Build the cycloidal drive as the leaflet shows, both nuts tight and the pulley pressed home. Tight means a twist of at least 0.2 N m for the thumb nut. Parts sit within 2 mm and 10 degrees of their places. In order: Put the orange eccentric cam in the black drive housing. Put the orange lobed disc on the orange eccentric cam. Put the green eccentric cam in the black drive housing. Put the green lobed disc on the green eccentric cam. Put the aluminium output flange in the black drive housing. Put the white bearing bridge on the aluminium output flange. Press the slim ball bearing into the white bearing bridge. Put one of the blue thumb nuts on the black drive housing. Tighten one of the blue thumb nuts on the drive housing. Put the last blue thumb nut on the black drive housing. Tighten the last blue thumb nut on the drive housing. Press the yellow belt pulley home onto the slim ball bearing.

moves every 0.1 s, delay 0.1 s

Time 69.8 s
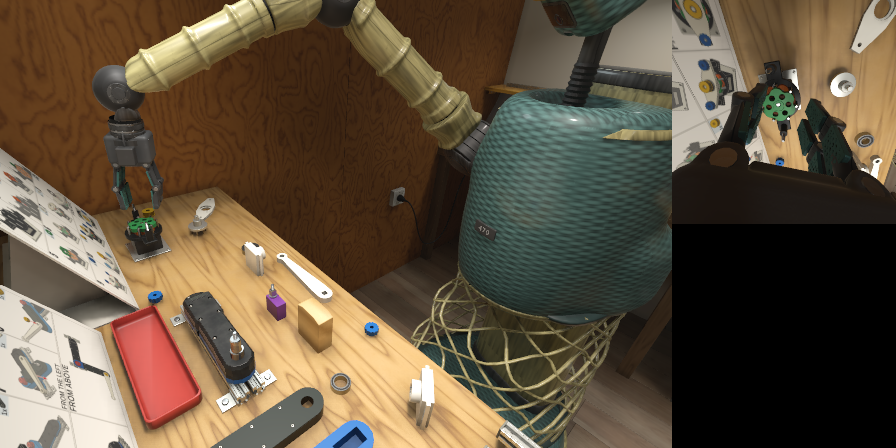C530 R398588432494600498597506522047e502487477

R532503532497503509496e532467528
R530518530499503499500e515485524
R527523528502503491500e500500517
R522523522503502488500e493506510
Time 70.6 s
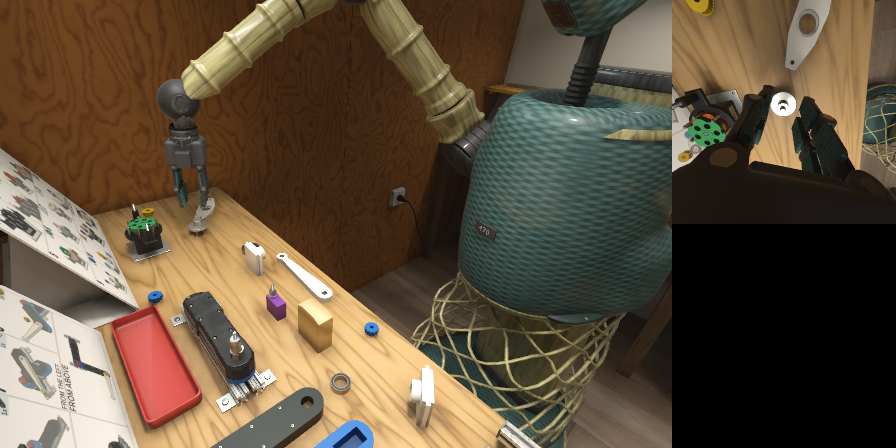C530 R418598451499600499599501516036e512475491

hold
hold
hold
R501506500
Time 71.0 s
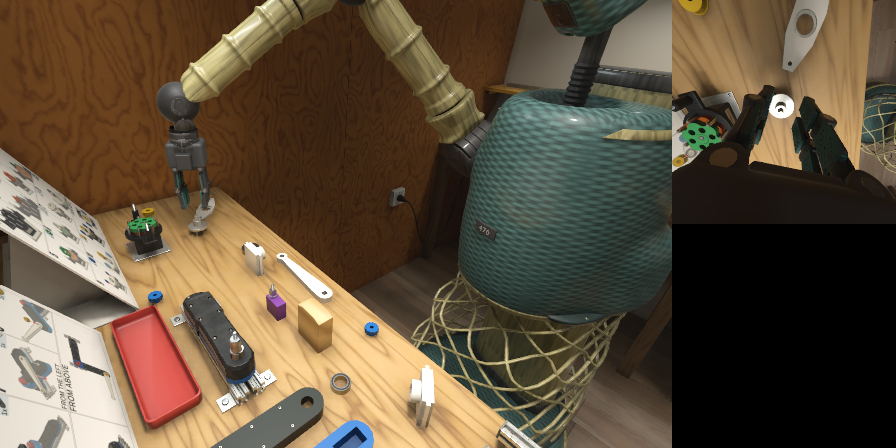C530 R418599451500600500599500516036e511476491

R501513499500501500500
R501520499
R501522499
R501519500
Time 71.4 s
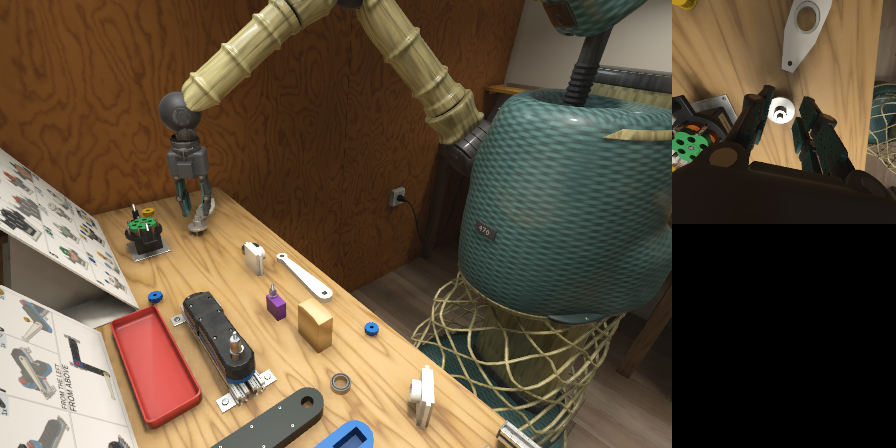C530 R419605451501600500599499515036e509478489

R500512500
R500506500
hold
hold
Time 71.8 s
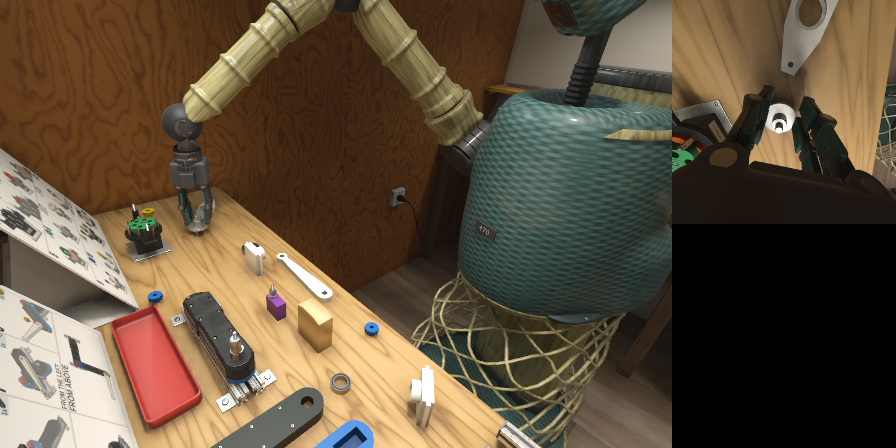C530 R419610451500600500599500515036e507480488

R500500500500500500464
hold
hold
hold
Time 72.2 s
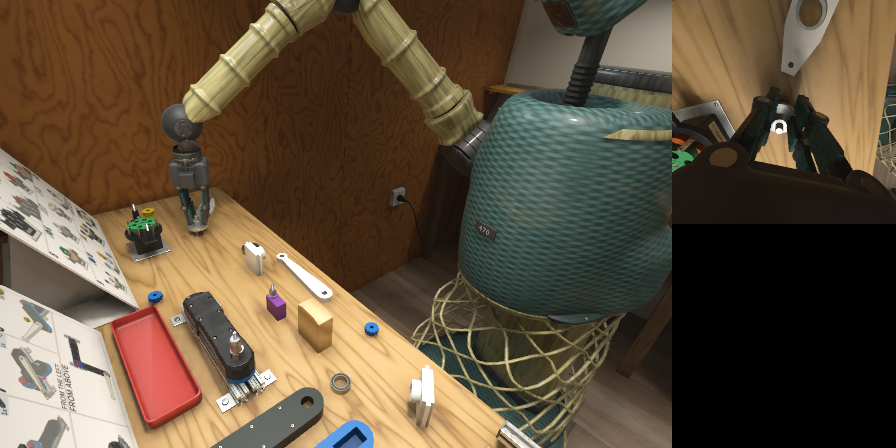C530 R419610451501600500599499515019e507480488

hold
hold
R501493500
R500484499500500501500e507493505
R498471498499499505500
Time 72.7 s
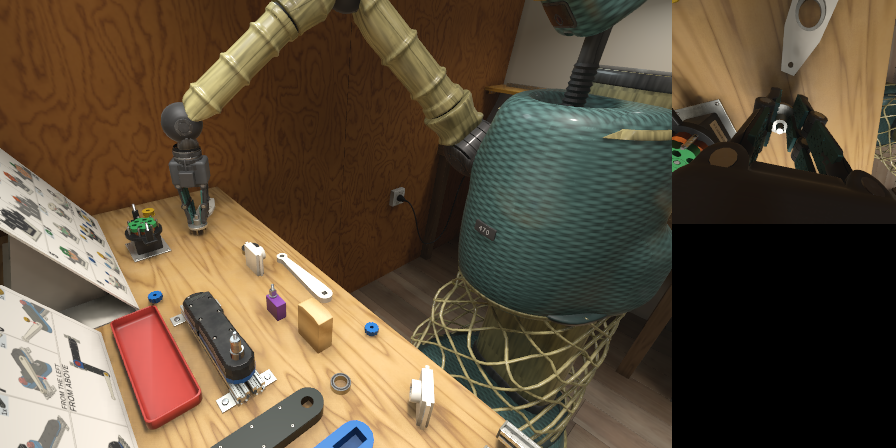C530 R419608451500600500599500515019e507480488

R494460496498499509500
R488453490498499513500
R480452484498499515500e522481496
R472458478
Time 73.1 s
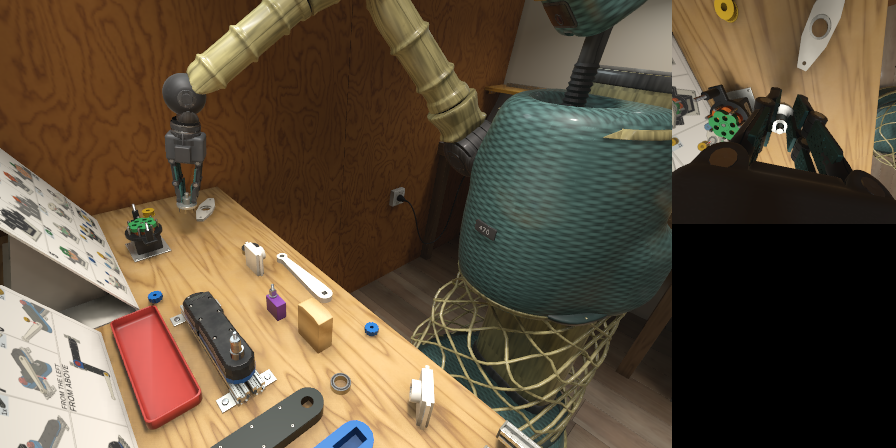C530 R415591448485599497598515516019e516472489

R467467475500499499500
R464485469502499490500
R465502468503499486500e457544465
R475520476502499488500e465541464
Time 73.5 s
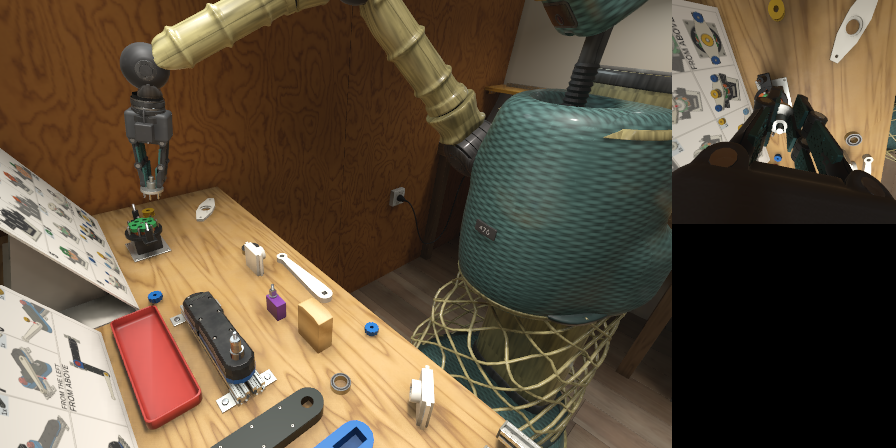C530 R400580437490599498598510518019e511476483

R487529486501499492500
R497523495
R500514498
R501507500500500500500
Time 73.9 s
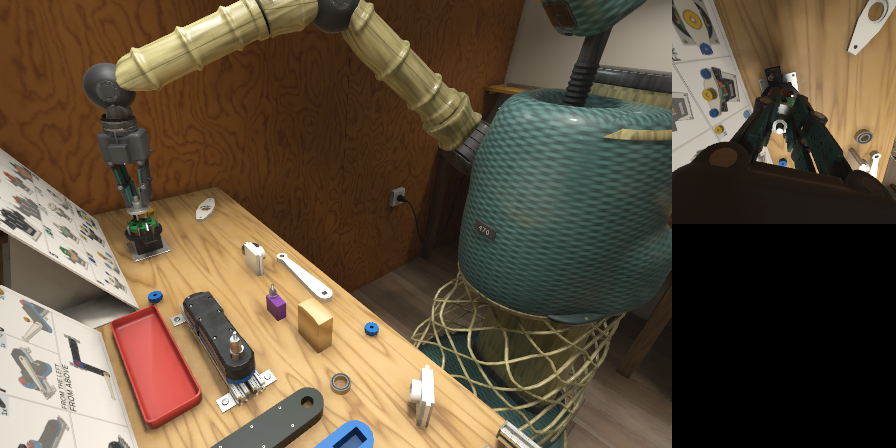C530 R395589432500600500598500519019e500490472

hold
R500501500
hold
hold
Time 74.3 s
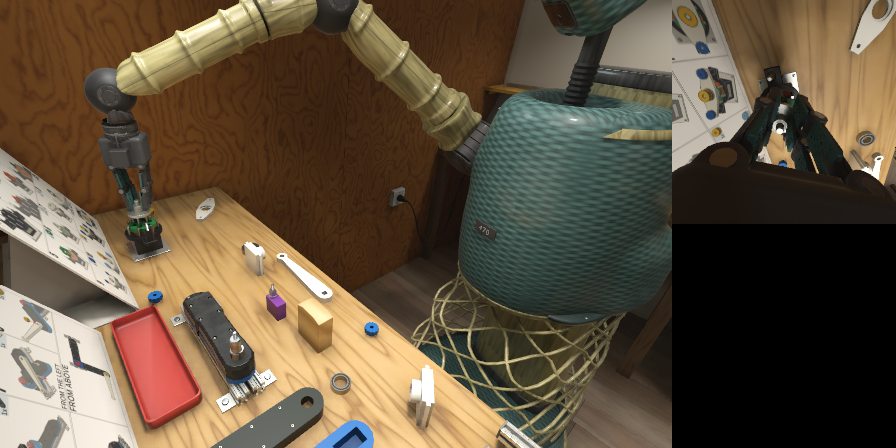C530 R395591432500600500598500519019e500490472

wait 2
R500501500
R500503499
R501505499500501500500
R501505500
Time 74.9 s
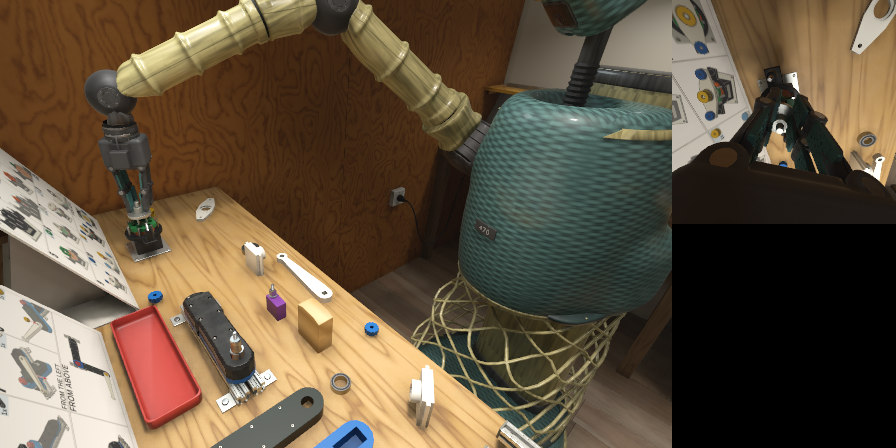C530 R395592431500600500598500519019e499491472

R501504500
R500504500
R500505500
R500505500
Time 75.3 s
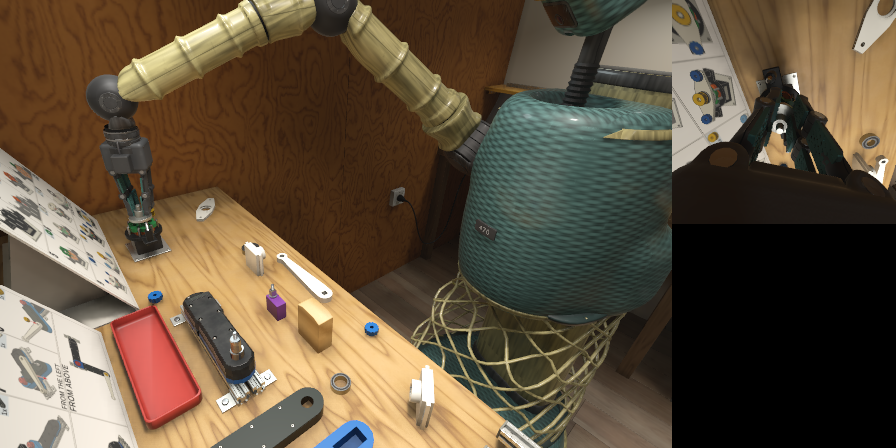C530 R395594432500600500598500518019e499491471

R501504500
R501504499
R501504499
R500505500
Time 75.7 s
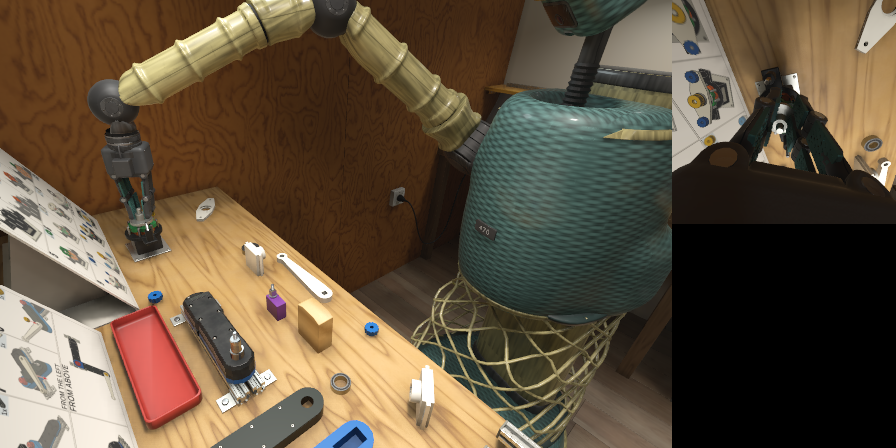C530 R395596431500600500598500518019e498492471

R500504500
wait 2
R500502500500500500510
R500501500500500500508
R500500500
hold
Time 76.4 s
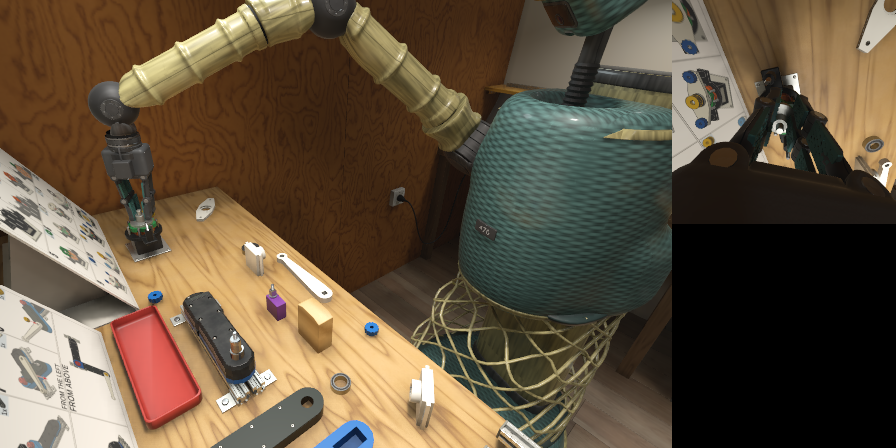C530 R395597431501600500598499518019e498493471

hold
hold
hold
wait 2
R501493500
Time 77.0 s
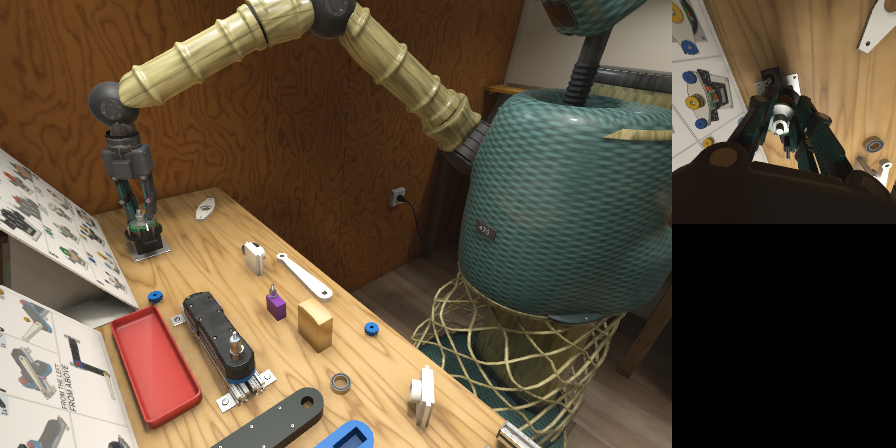C530 R395597432500600500598500518027e498493471

R501485501500500501505
R501473506499500503500
R503465514499501506514e517476516
R507470530498502511500
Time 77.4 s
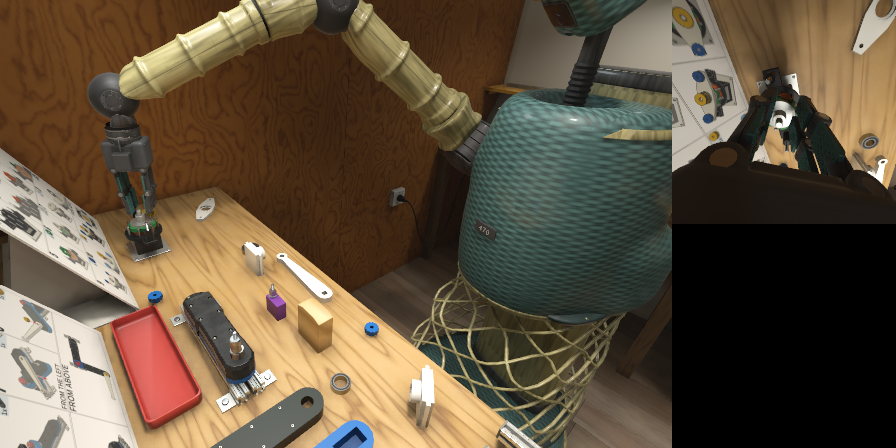C530 R395591433499600500598501518027e501489472

R511482544497502516523
R515496551496502517500
R518507551497503516508
R520518547499503506500
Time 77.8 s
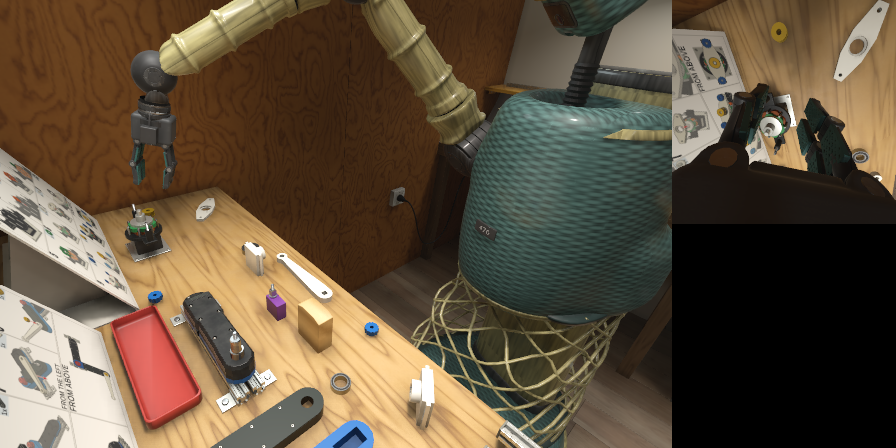C530 R399583449478597495596523514050e514473486

R522525543502503496500e503498523
R521532539503503487500e490509520
R519535535503503483500e481516516
R516534527502502484500
